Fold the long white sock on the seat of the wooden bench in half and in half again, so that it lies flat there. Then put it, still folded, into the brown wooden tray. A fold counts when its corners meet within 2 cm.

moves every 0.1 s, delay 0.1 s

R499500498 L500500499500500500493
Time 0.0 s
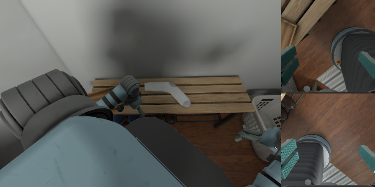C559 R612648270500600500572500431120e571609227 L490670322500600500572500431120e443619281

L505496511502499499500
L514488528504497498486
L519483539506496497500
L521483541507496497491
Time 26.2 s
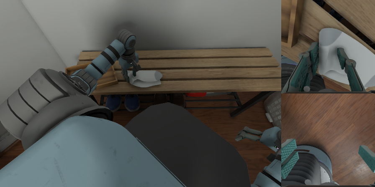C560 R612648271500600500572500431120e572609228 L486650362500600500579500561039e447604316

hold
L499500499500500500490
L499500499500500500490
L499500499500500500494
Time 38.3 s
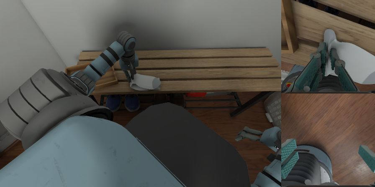C559 R612648271500600500572500431120e572609228 L486650360500600500594500534008e445604315

hold
hold
hold
L504487498500503498500
L510473497501507496500
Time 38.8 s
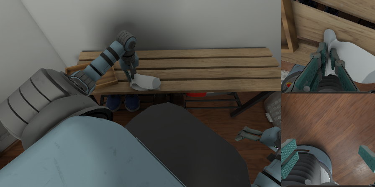C559 R612648271500600500572500431120e572609228 L486650360500600500594500534008e445604315

L514471497502509495500
L517475495503510494500
L522480494505511494500
L525485493507512495500
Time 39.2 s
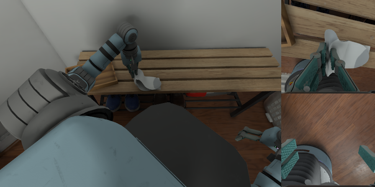C560 R612648271500600500572500431120e572609228 L492638359507600503597493521008e445602318

L527491493507512496500
L527497494506511496500
L526503494504510497500
L524506495504508498500
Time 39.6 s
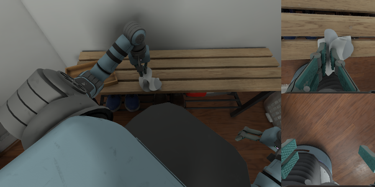C559 R612648271500600500572500431120e572609228 L504634356514598511599486503008e454606315

L514504497502505498500
L504501498501502499500
hold
hold
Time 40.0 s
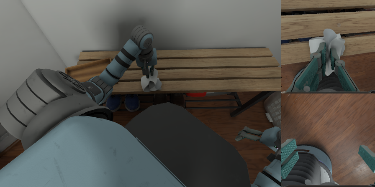C560 R612648271500600500573500431120e572609228 L511635355516598513599484495008e461609312

hold
L502501500498495499500
L504502502497490498500
L505502503496489498500
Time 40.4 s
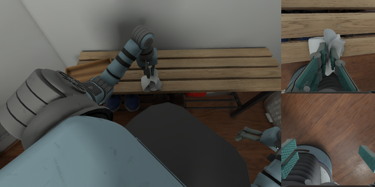C559 R612648271500600500572500431120e572609228 L511636356517598512599483501008e461609313

L505502502496489499500
L503506501496492501500
L502511501496495502500
L501516500498498502500
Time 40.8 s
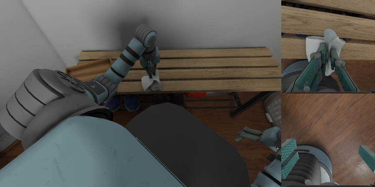C559 R612648271500600500572500431120e572609228 L513638357515599507597484516008e465608314

L501516499499499502515
L503510499
L507503500501500500532
L510500501
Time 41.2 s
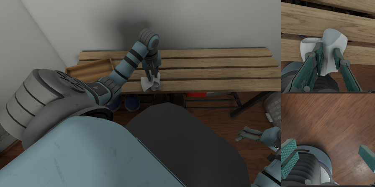C560 R612648271500600500573500431120e572609228 L515643357513599505598487517026e468609312

L509499501500500499500
L506491500501500498500
L503481499501500497506
L498478499501499497500
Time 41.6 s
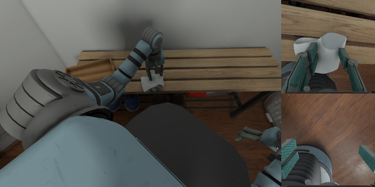C560 R612648271500600500573500431120e572609228 L519640358515599506597485517048e472608312

L492482499501498497518
L482488500501497497500
L476492500500496497500
L483496500
